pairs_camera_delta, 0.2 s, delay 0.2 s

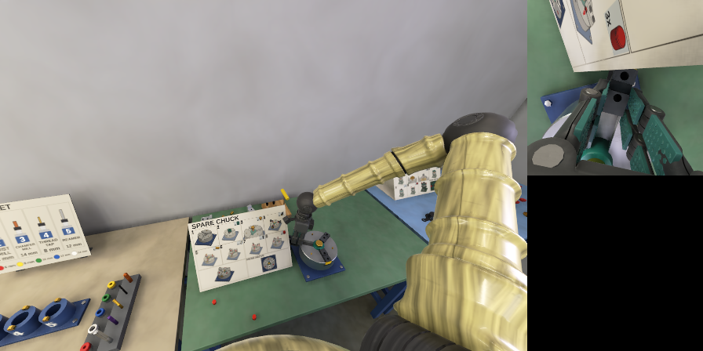R 162 297 840, -6 82 58, 27 -54 80, 26. Base. Camera 833, 0 -82 -57

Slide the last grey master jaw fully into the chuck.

position x=+11 y=+1 z=-3 rotation rx=+0.0 ry=+0.0 rz=+0.1 grip=-26 | base forward=+0 left=+0 turn_left=+0.0
